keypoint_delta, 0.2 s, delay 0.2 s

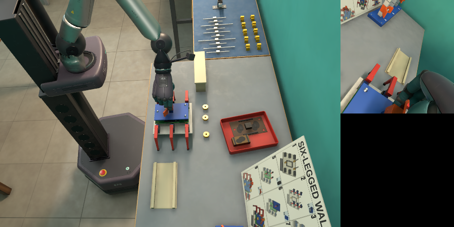R -97 830 628, -1 100 -2, -5 -2 -100, 7, tips 15 30 124, 15 60 126, 6 45 63, -10 43 55, -22 41 51. Base. Camera 972, -9 81 58, 99 12 0

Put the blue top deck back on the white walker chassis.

R500501500500499509499499492t500492500i500509500m500500501r500500501l500499501 B500500500
